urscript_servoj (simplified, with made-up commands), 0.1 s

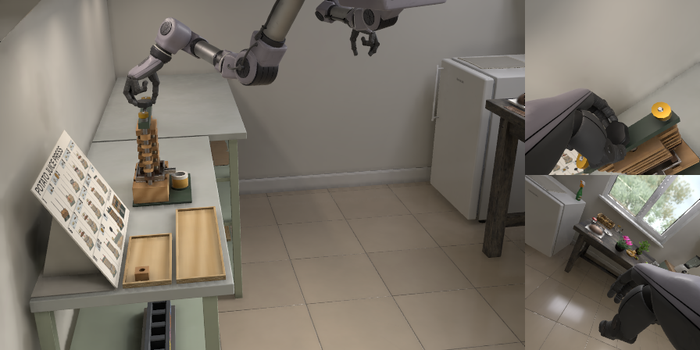R joints 44 13 47 -25 -109 112, 539 -491 330, 0 0 -100, -60 -80 0, 39, tips 14 20 124, 23 74 125, 5 73 126, -11 40 66, -27 38 59. L joints 24 8 77 -24 -83 60, 565 425 299, -1 0 -100, -45 -89 1, 37, tips 15 -21 124, 23 -73 125, 5 -72 125, -11 -40 62, -27 -37 56. Torso joints 710. Base. Camera -1038 1212 757, 74 -56 -37, -61 -79 -2
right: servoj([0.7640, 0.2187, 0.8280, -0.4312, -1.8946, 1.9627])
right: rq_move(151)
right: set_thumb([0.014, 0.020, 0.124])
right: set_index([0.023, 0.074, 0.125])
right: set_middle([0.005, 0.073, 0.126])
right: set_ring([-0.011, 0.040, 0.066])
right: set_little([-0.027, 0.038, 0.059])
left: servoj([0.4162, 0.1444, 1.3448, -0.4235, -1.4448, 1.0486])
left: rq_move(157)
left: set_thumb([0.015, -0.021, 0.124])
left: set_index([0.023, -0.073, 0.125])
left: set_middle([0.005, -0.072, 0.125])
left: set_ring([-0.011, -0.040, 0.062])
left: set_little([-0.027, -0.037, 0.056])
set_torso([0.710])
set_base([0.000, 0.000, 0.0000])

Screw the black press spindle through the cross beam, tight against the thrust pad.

right: servoj([0.7645, 0.2177, 0.8274, -0.4323, -1.8940, 1.9636])
right: rq_move(150)
right: set_thumb([0.015, 0.020, 0.124])
right: set_middle([0.005, 0.074, 0.126])
left: servoj([0.3136, 0.2519, 1.5077, -0.1094, -1.2799, 0.5958])
left: rq_move(196)
left: set_thumb([0.017, -0.048, 0.116])
left: set_index([0.022, -0.059, 0.121])
left: set_middle([0.005, -0.057, 0.120])
left: set_ring([-0.011, -0.040, 0.060])
left: set_little([-0.027, -0.037, 0.055])
set_base([0.000, 0.000, 0.0003])
